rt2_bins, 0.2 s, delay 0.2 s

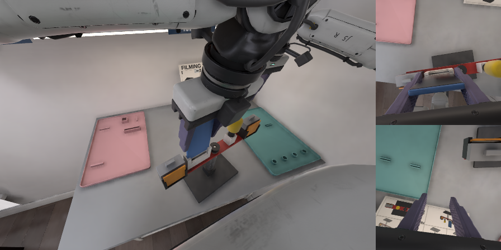R 441 -427 1082, 17 -1 -99, 4 100 0, 51. L 307 -139 1125, 24 3 -97, 13 -99 0, 71. Base. Head -25 45. Camera 144 -34 1362, 64 -30 -71, -42 -91 0

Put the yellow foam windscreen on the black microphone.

0 128 128 128 128 128 128 154 128 128 126 128 128 128 133 128 128 128 128 128
